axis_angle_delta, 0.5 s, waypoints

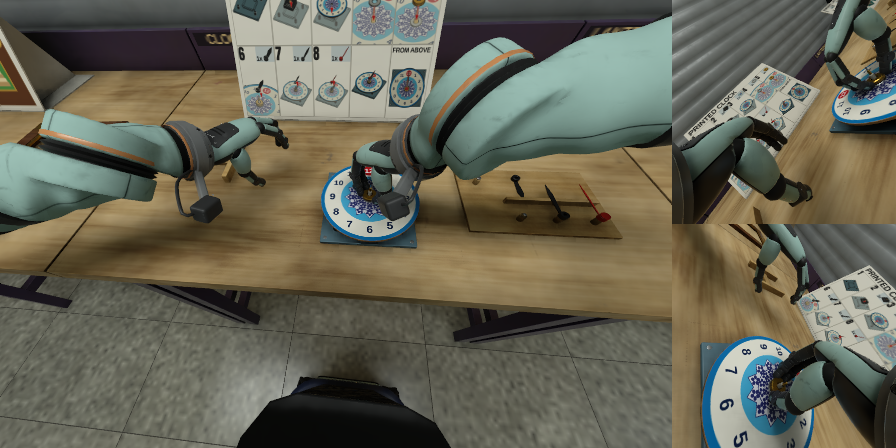R 509 -10 40, 0 0 -100, 78 62 0, 15, tips 10 26 104, 20 52 105, 6 55 105. L 549 154 62, 36 -19 -91, -82 41 -41, 60, tips 13 -3 104, 18 -75 105, 4 -75 105. Base. Camera 278 10 317, 53 8 -85, 10 -99 -4

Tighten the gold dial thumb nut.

right position: 0.0 0.0 -0.2; rotation: -0.11 0.10 -0.99 0.9; gripper: 0.0; thumb: 0.7 1.5 -0.5; index: -0.1 -0.6 -0.2; middle: -0.1 -0.9 -0.3
left position: 0.0 0.0 0.0; gripper: 6.0; thumb: 0.0 0.0 0.0; index: 0.1 0.0 0.0; middle: 0.0 0.1 0.0
base: 0.0 0.0 0.0
